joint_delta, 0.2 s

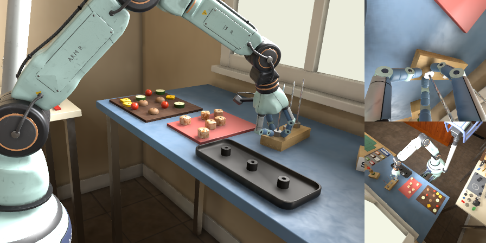R joints -2 25 85 10 38 -24, 620 55 43, 36 13 -92, 87 31 38, 24, tips 0 -16 133, 19 11 147, -19 11 147. Torso joints 144. Base. Camera 108 -740 405, 26 90 -35, 96 -27 3

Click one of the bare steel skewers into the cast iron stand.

R500500500500500500484t500500500i495497499m506497498
